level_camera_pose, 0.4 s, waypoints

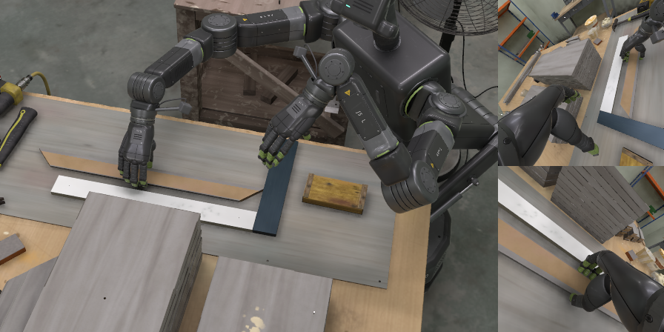R -225 1480 1258, 0 100 0, -21 0 -98, 46, tips 15 17 124, 22 77 125, 4 78 125, -13 76 121, -27 74 109. L 108 1254 1152, 0 100 0, 84 0 54, 96, tips 15 12 123, 21 -106 124, 4 -106 125, -13 -107 122, -28 -104 102. Camera 2299, 2 75 66, 100 -2 0
R444870565500600500479500402046t500500500i500500500m500500500r500500500l500500500 L527813538500600500584500554096t500500500i500500500m500500500r500500500l500500500

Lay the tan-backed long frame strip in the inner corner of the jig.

R444870565500600500479500402055t500495500i500505500m500505500r500505500l500505500
